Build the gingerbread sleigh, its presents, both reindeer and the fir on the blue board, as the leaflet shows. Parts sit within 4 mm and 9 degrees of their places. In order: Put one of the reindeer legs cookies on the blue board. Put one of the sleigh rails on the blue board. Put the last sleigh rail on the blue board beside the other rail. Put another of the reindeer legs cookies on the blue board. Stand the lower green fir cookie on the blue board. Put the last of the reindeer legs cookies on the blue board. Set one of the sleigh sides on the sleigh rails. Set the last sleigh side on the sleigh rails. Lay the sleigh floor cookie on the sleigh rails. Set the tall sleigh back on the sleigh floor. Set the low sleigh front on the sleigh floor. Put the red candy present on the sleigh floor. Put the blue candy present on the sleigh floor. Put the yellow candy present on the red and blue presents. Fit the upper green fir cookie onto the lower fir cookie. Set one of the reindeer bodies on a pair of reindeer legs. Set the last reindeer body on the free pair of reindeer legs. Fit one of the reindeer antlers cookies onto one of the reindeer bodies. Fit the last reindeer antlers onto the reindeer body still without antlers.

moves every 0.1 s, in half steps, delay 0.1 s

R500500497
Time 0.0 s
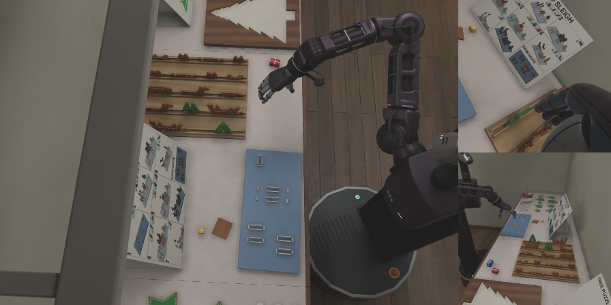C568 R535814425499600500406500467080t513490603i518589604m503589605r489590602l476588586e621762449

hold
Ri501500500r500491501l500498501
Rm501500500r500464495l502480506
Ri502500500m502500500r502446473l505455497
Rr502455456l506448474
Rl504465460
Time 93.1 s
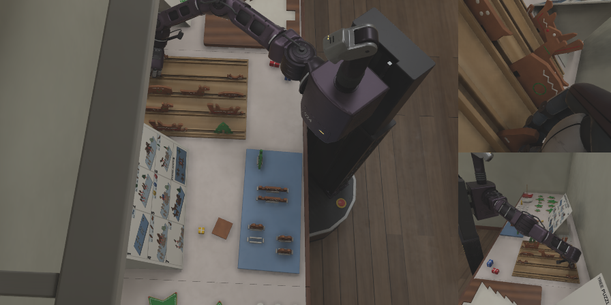C568 R428864479472596501497500400004t513532604i520549605m505549605r492534554l482533549e495787494

R501482498m499493497r500500498l501501498
R501466498t502514495r500500498l500500498
R503450497t501511495i499493497m499495497r500500498l500500498
R504450498t501510496i499494498m500496498r500500498l500500498
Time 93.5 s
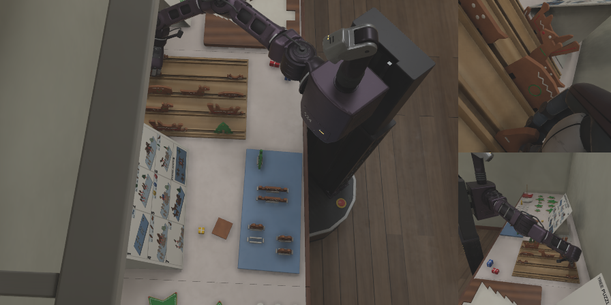C568 R428860479472596500497500400003t513533604i519549605m505549605r492534551l483533546e496787495

R504470498t501509497r500500498
Rt501510496r500501498l500501498
Rt501512496i499493498m500495498
hold
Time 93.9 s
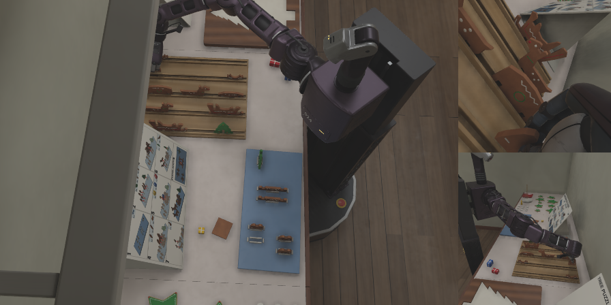C568 R428854479472596501497500400004t513532604i519548605m505549605r492534549l482534544e500786498

R506492490r499501499l500501499
R517476472t501511496
R529462448t501510497i499494498m499496498
R543460423t501508497i499495498r500501499
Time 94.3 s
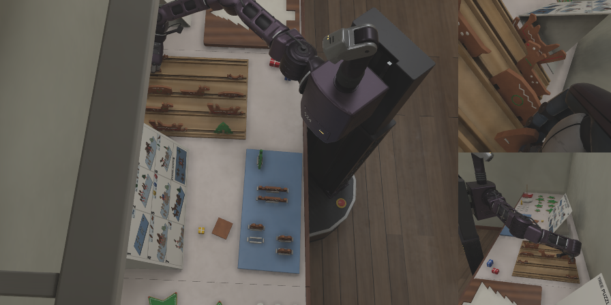C568 R429852477472596501497500400003t512532604i520548605m506549605r491535548l482535543e502787499

R552464407498502499500t501507498
R556472403t501507498i499496498m500497499
R559476402
R556480403t501508497
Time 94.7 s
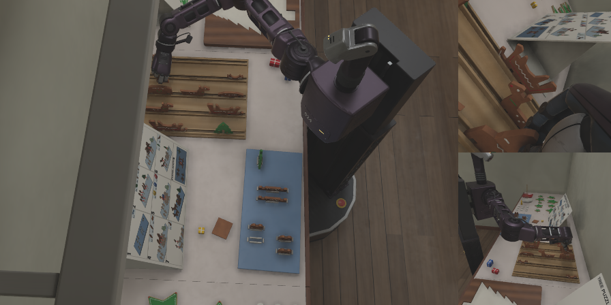C568 R439845460472596501496500400004t512532604i519548605m505549604r492536547l482535543e510786505

R556482403t502509497
R557484398497500497500i500495499m500496499
R558484400496502499500t502510496i499494498m500495498
R560484398t501511496
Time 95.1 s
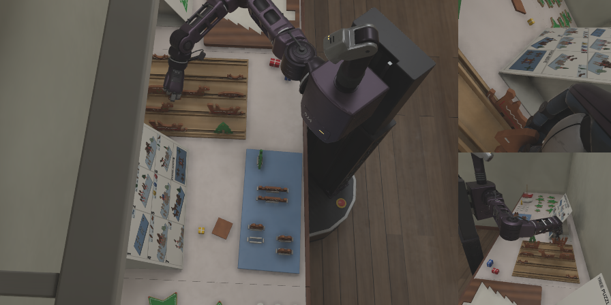C568 R450842440472596500496499400004t513532604i519548605m505549605r492536547l482535543e510785505

R560484398t501510497i499494498
R557486398t501509497
R555490397498502499500
R558492397t501508497i499495498m499496498
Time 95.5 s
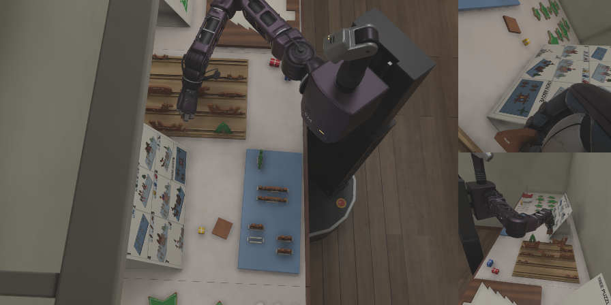C568 R462838420472596500495498400004t513532604i520548605m506549605r492536547l482535543e503784501

R558496397m499497499
R557498395498502499500t501507498i499496499
R557498395t501509498e423500406
R557500395t501510497i499495498m500496498e426498396
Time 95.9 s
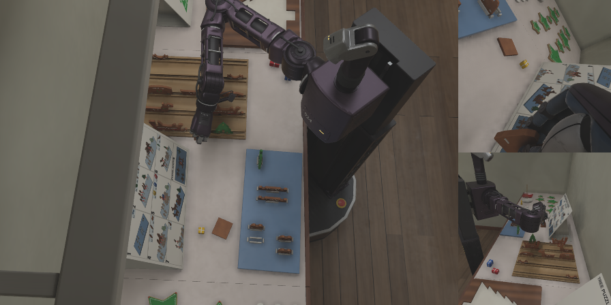C568 R474837399472596499494498400004t513532604i520548605m505549605r492536547l482535543e488785487

R554500399498500499500t501509497e437504387
R556502400t501506498i500496499m500497499e445510383
R556504400497502500500t501505498m500498499r500500501l500500501e456510374
R556506400497502500500i500497499
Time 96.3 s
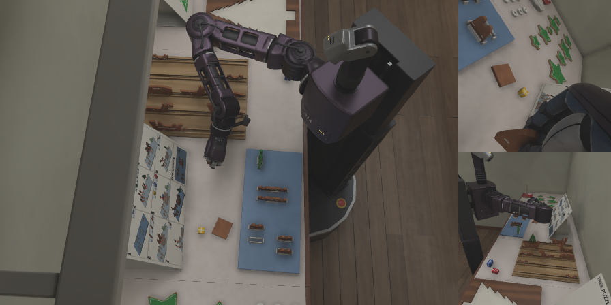C568 R485838378473596499494497400004t513532604i520548605m505549605r492536547l482535543e475785464

R557508398t501504499r500499502l500499502
R557508401m500499499r500499502
R560510404498500499500t501506498i499497499m500498499r500499502l501499502
R563510404497502500500t501508498i499496499m500497499l501500500e514502374
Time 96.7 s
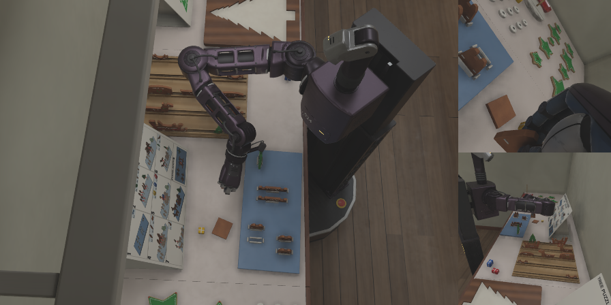C568 R496839357473596499493497400005t513531605i520548605m505549605r492535549l482534544e470789436

R563516404t501508497r500501499e525482371
R559524405l500501499e534478379
R555534410497500500500t501507498e542504394
R551546414t500506499
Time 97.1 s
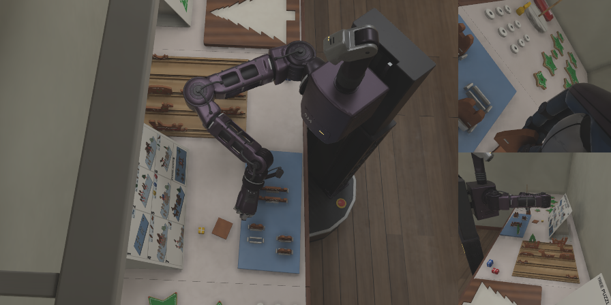C568 R508843337473596498492496400004t513532604i520548605m505549605r492536549l482534544e475787409

R543556426498500499500t501507498
R528564450t501506498
R515556473t501505498i499497499m500498499
R505532491t500503499i499498499m500499499r500499501l500499501
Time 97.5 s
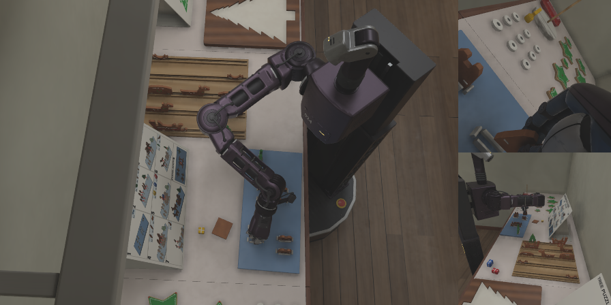C568 R517854322474597498491495400004t513531605i520548605m505549605r492536549l482535544e484795394

R500510500r500499502
Rt501505499i500497499l500499502
R502500501t501508498i500496499m500497499l501500501
Rt501510497i499495499m500496499r500501499l500501499
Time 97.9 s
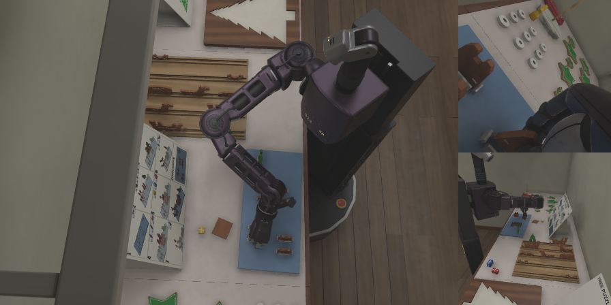C568 R517858321474597497492495400005t512531604i520548605m505549605r492535550l482534545e485798393

Rt501509497i499495498r500500498
R502500501t501506498i499496498m500497499
Rt501505498r500500499
Rt501504499i499497499m500498499
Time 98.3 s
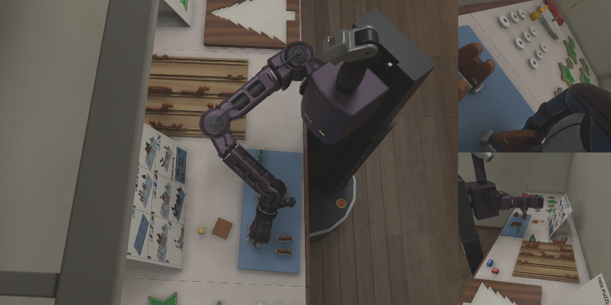C568 R517858321474597497492495400004t513531604i520548605m506549605r492535549l482535544e485798393

Rr500500501l501499501
Rt501508498m499497499
Rt501508498
R500502500502502501500t501506498m499498499
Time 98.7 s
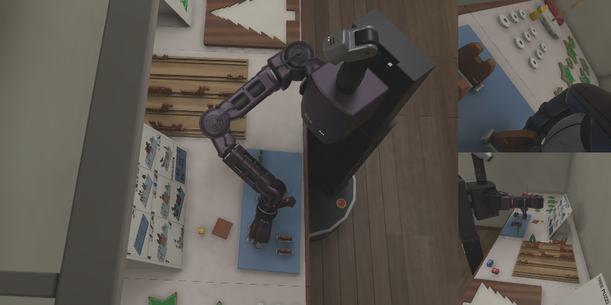C568 R517858321474597497492495400004t513531605i519548605m506549605r492535549l482534545e485799394

R501502498502504501500t501504499m500498499
R501502498503506503500t501503499i500497499m500499499
R501502498503506503500r500500501l500500501
R501506498503504503500t500503499i500498499m500499500
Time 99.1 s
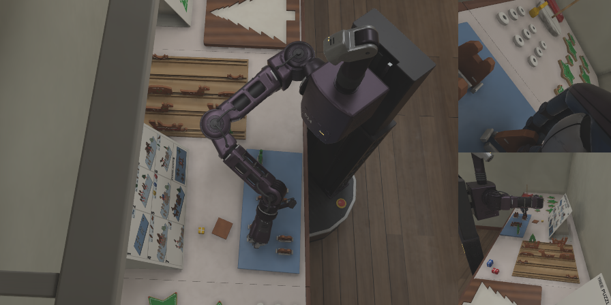C568 R517859321473596499489496401005t513531605i519548605m505549605r492535550l482534545e486799393

R503510500t500505499
R503514500t501506498i499497499m500498499
R501516498t501507498m500497499
R501512498t501505498e504500495
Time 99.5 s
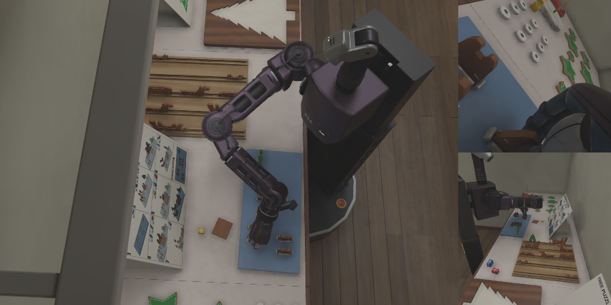C568 R517861321472596501488497401005t513531605i520548605m505549605r492535551l482534546e487800392

Rt501505498e503498497
hold
Rt501507498i500496499r500500499l500500499
hold
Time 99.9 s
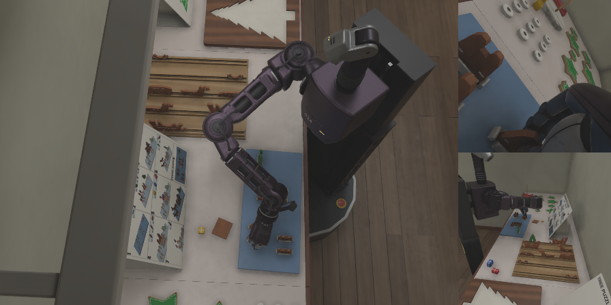C568 R517862321472596501488497401004t513531604i519548605m505549605r492535551l482534546e487800391

Rt500503499i500499499m500499499
Rt500499500i499501500m500501500r500500501l500500501
Rt500497500i500503500m500503500r500500501l500500501
Rt500495500i500505500m500505500
Rt500494500i500506500m500506500r500500502l500500501
Rm500504500r500499502l500500501
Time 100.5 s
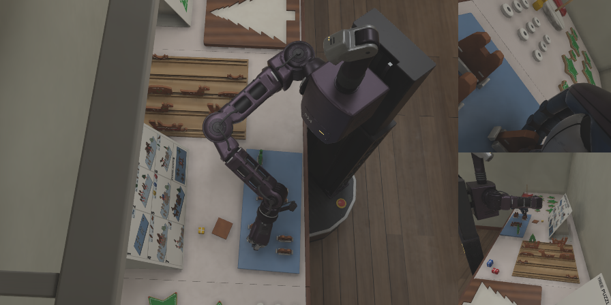C568 R517862321472596501488497401011t512527604i520551605m505552605r492535551l482534546e487800391

Rr500499503l500500501
Rl500500501
R502480501r500500502l501499503
R502456501r500500502
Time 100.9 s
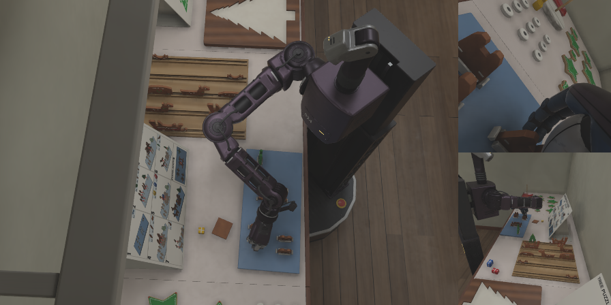C568 R517862321472596501488497401018t512524604i519555605m505555605r492534554l482534547e487800391

R499446507
R497450516
R489462543502500501500e474470530
R477474575502498504500e462464552
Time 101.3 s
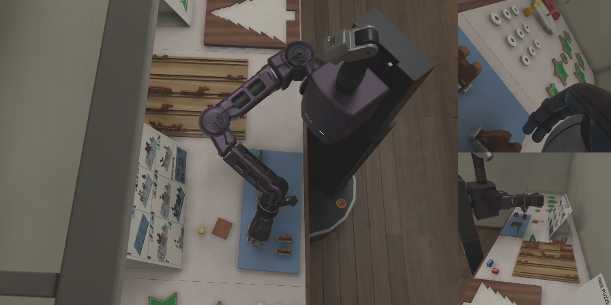C568 R516852323472596500488497401018t512524604i519555605m505555605r492534556l482533550e485795393

R469488600e456442565
R463496609500498503500e459436571
R464502612503498503500e460458585
R465504610503498503500e464482596
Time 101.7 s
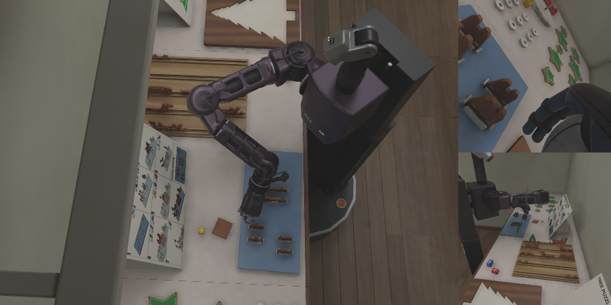C568 R509850343470595500489496401018t512524604i519555605m505555605r492534556l482533550e477785405

R471506597
R476506580503500503500
R486504549
hold
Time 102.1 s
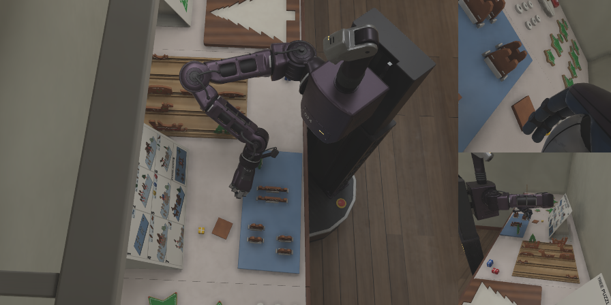C568 R503850362468595501490497401018t512524604i519555605m505555605r492534556l482533550e471783424

R502500501
R501500498
hold
B499507500
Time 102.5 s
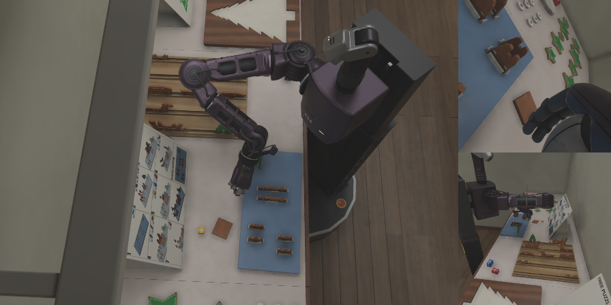C568 R503850363468595501490498401018t512524604i519555605m505555605r492534556l482533550e471783426

B497520500
B495536499
B493549499
B492555499
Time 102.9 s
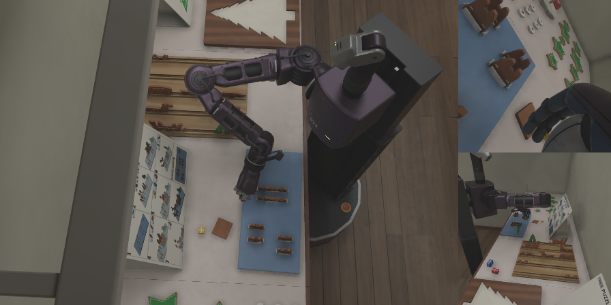C568 R509851356468595501490498401018t512524604i519555605m505555605r492534556l482533550e476783421

B492554500
B494547500
B496535499
B498519499
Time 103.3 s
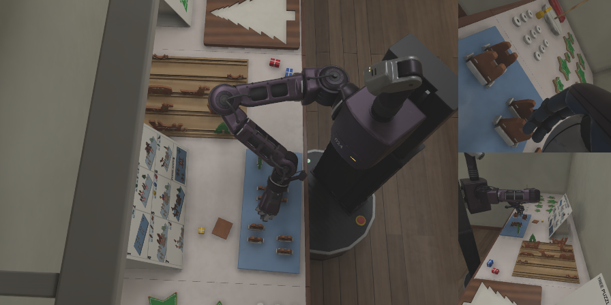C568 R525850340468595502490498401018t512524604i519555605m505555605r492534556l482533550e491783406

hold
hold
hold
hold
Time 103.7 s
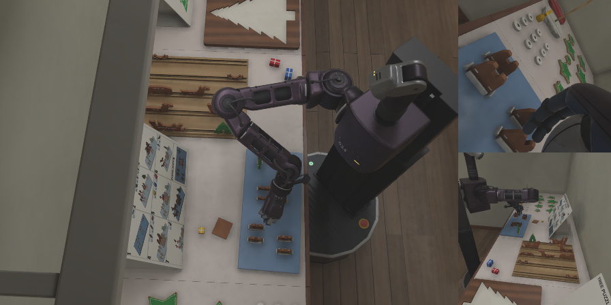C568 R526851339468595501489498401018t512524604i519555605m505555605r492534556l482533550e494783403

hold
R483498520
R461498545502498501500
R444494568500498503500
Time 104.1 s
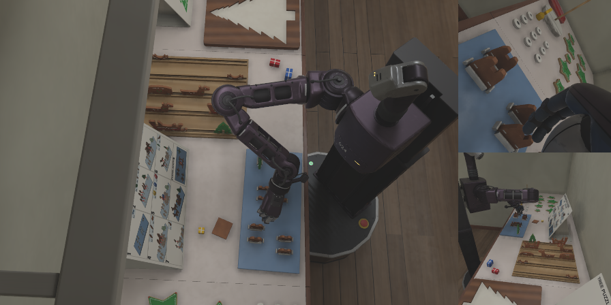C568 R524850341468595502490498401018t512524604i519555605m505555605r492534556l482533550e494783405

R437490578500498503500
R438488584500498503500e524492646
R442488588e542510653
R444490592502498504500e556514652
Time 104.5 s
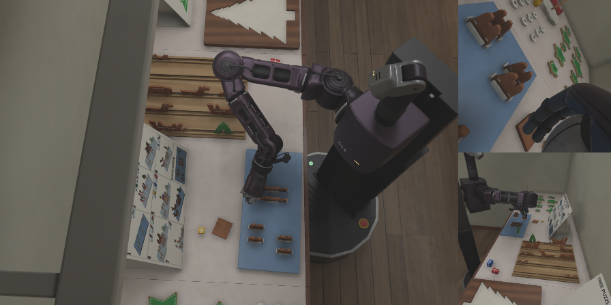C568 R511849358466594501491498400018t512524604i519555605m505555605r492534556l482533550e496780431

R447490597e571512641
R453488597502498504500e585512630
R460488598e597518620
R466486597502498504500
